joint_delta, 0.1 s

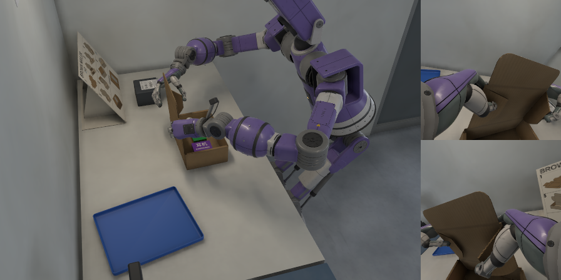R joints 82 47 -47 101 77 -44 56, 594 -69 192, -3 82 -57, 100 3 0, 79, tips 18 -6 122, 21 88 125, 4 88 125, -12 88 122. L joints 104 58 -80 104 80 -27 68, 590 88 191, 2 -82 -57, -100 -3 0, 1, tips 16 -39 123, 21 -55 125, 5 -55 124, -12 -55 120. Torso joints 383. Base. Camera 758 1210 1063, -19 -74 -64, -97 25 0

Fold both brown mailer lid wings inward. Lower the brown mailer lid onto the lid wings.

R492518510501525501478491t497510501i500500500m500499500r500499500 L500499500500499499501499t503468483i498524487m500512493r500502499 B500500500
